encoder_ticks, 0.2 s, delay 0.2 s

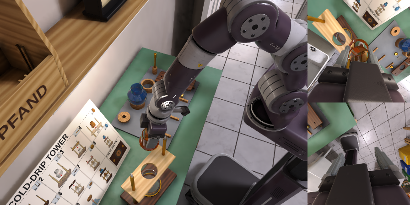R joints 11 8 24 123 0 25 -11, 336 -241 277, 0 0 -100, 0 -100 0, 94. L joints 47 16 29 111 4 15 -2, 312 455 251, 14 12 -98, 75 -66 2, 56. Torso joints 906. Base. Camera 35 754 959, 41 -46 -79, -74 -67 1
2172,2138,2326,3448,2050,2329,1922,94,2585,2228,2373,3306,2093,2213,2020,56,906,0,0,2048

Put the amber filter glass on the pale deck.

2172,2138,2326,3448,2049,2329,1923,94,2713,2233,2377,3293,2105,2205,1927,47,907,0,0,2048
